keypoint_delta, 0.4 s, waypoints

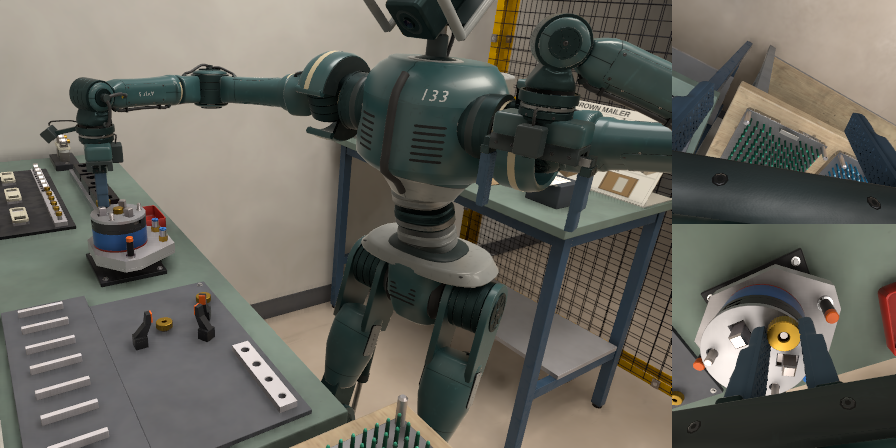R -452 401 1047, 0 100 0, -40 0 92, 25. L 264 234 668, 0 100 0, 77 0 -64, 110. Base. Camera 536, 2 38 93, 100 -6 0

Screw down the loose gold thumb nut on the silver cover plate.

R500500499472500524526500477 L500500499 B500500500
